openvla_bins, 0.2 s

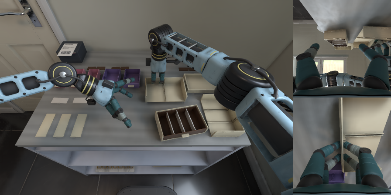R 49 -83 668, 0 60 80, 0 80 -60, 0, tips 18 -8 131, 19 6 130, -19 7 131, -19 -7 131. L -54 20 491, 78 37 50, 0 -80 60, 93, tips 19 47 131, 19 -62 131, -19 -94 113, -19 94 114. Base. Head 0 53. Camera 532, 0 -60 -80

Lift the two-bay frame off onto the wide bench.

128 130 130 128 128 128 0 128 128 128 128 128 128 128 128 128 128 128 128 128 128 128 128 128 128 213 128 128 128 128 128 128 128 128 128 128 128 128 128 128 128 128 128
